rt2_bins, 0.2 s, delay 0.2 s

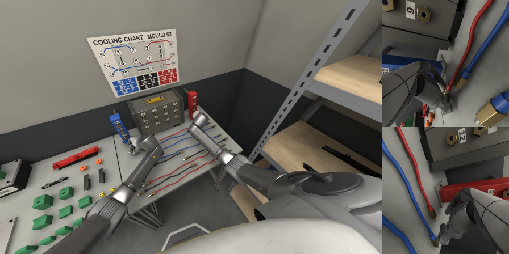R 778 -330 36, 25 -59 -76, 94 33 6, 14, tips 16 29 122, 18 73 123, 7 47 80, -11 44 71. L 677 195 7, -9 64 -77, -98 -20 -5, 5, tips 17 -35 122, 19 -65 124, 7 -48 70, -11 -46 62. Base. Camera 133 -26 710, 65 -22 -73, -32 -95 0

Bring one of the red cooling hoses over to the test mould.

0 128 128 128 128 128 128 220 128 128 128 128 128 128 128 128 128 128 128 128 129 123 128 128 128 128 223 128 128 128 128 128 128 128 128 130 128 128 129 128 128 128
